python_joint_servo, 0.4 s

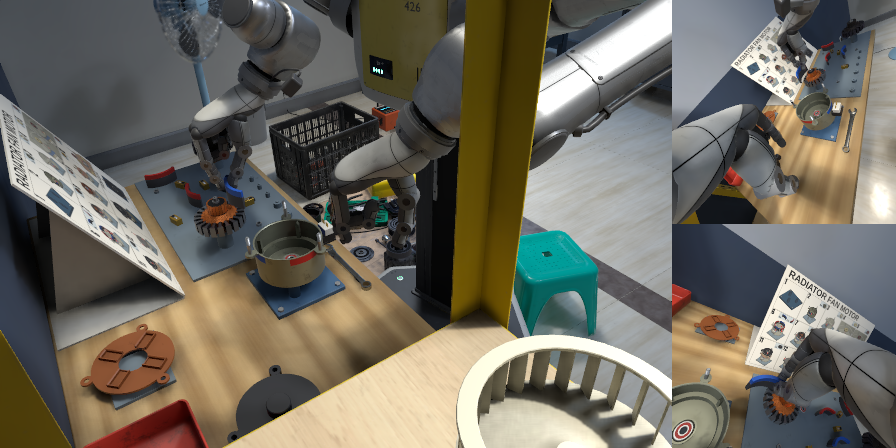R joints 123 26 -105 96 -95 80 -55, 577 37 152, 10 0 -100, 84 -54 8, 0, tips 17 42 134, 18 58 135, 7 49 68, -11 47 60. L joints 112 93 -123 105 -43 40 131, 550 322 166, 0 0 -100, -58 82 0, 31, tips 13 -18 134, 16 -83 135, 7 -47 80, -11 -44 71. Torso joints 657. Base. Camera 930 704 553, -53 -63 -56, -72 69 -8
right.servo_j([2.144, 0.460, -1.838, 1.667, -1.661, 1.391, -0.958])
right.gripper.move(0.000)
right.move_thumb(0.017, 0.042, 0.134)
right.move_index(0.018, 0.058, 0.135)
right.move_middle(0.007, 0.049, 0.068)
right.move_ring(-0.011, 0.047, 0.060)
left.servo_j([1.947, 1.616, -2.155, 1.841, -0.750, 0.693, 2.284])
left.gripper.move(0.031)
left.move_thumb(0.013, -0.018, 0.134)
left.move_index(0.016, -0.083, 0.135)
left.move_middle(0.007, -0.047, 0.080)
left.move_ring(-0.011, -0.044, 0.071)
torso.move(0.657)
base.move(0.000, 0.000, 0.000)

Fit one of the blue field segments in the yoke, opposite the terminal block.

right.servo_j([2.146, 0.347, -1.807, 1.544, -1.656, 1.407, -0.971])
right.move_thumb(0.018, 0.058, 0.129)
right.move_index(0.020, 0.041, 0.128)
right.move_middle(0.007, 0.048, 0.068)
right.move_ring(-0.011, 0.046, 0.061)
left.servo_j([1.947, 1.616, -2.155, 1.841, -0.749, 0.693, 2.284])
left.move_index(0.017, -0.083, 0.135)
left.move_middle(0.006, -0.047, 0.080)
left.move_ring(-0.011, -0.043, 0.071)
